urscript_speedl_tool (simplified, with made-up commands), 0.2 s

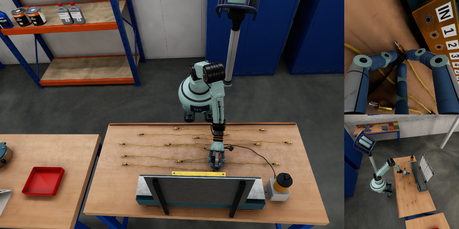R 140 1291 619, -14 52 -85, -90 -43 -11, 20, tips 0 -17 146, 16 9 146, -15 10 147. Base. Camera 1310, -8 78 62, 100 10 0

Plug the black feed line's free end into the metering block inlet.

speedl(in_tool([0.000, 0.000, 0.000, 0.00, 0.00, 0.00]), a=5)
rq_move(233)
set_thumb([0.000, 0.021, 0.002])
set_index([-0.017, -0.013, 0.000])
set_middle([0.020, -0.013, -0.001])
set_base([0.000, 0.000, 0.00])
